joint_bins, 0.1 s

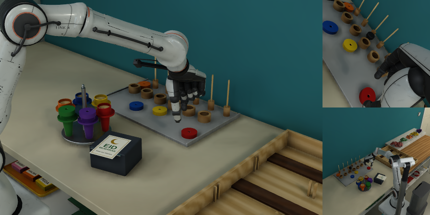R joints 21 19 95 23 50 -83, 686 -136 101, 3 -6 -100, 90 43 0, 37, tips 21 26 177, 22 107 178, 8 62 105, -14 58 93, -31 55 85. Torso joints 426. Base. Camera -351 -1011 779, 66 61 -44, 68 -73 0

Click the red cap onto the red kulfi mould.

128 132 125 125 124 135 70 128 128 128 128 128 128 128 128 128 128 128 128 128 128 128 128 128 128 128
